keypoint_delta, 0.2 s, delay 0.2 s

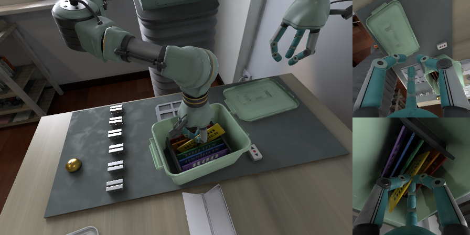R 30 449 299, 3 100 -4, -40 5 92, 4, tips 0 -11 146, 8 7 145, -6 5 145. L 295 293 452, 0 100 0, 35 0 -94, 23, tips 0 20 146, 17 -10 146, -17 -10 146. Base. Camera 554, -5 76 64, 100 7 0

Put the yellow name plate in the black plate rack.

R500513500497501505501501497t500503499i502497501m498499501 L500500499500500501500500501t500500499i500500500m500500500 B500500500
